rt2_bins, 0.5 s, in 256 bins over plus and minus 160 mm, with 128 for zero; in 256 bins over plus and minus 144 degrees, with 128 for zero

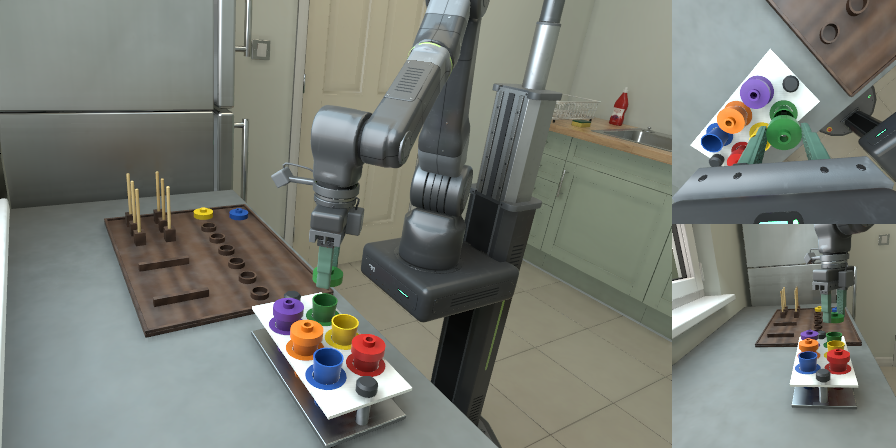R 464 199 142, 0 0 -100, -66 -75 0, 47. Base. Camera 836 800 523, -49 -78 -39, -86 50 9

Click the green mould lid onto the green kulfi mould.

0 128 127 95 128 128 128 168 128 128 128
